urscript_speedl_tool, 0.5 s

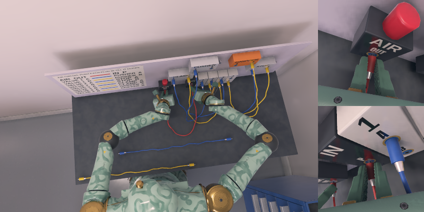R 192 1217 391, -46 61 64, 85 51 12, 13. L 33 1237 368, 10 69 71, 96 -26 12, 13. Base. Camera 1305, 0 97 23, 100 0 0

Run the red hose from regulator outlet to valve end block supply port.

speedl(in_tool([-0.003, 0.000, -0.002, -0.01, 0.00, 0.00]), a=5) # right
rq_move(255) # right
speedl(in_tool([-0.003, 0.001, -0.002, 0.00, 0.00, 0.00]), a=5) # left
rq_move(255) # left
set_base([0.001, 0.000, 0.001])
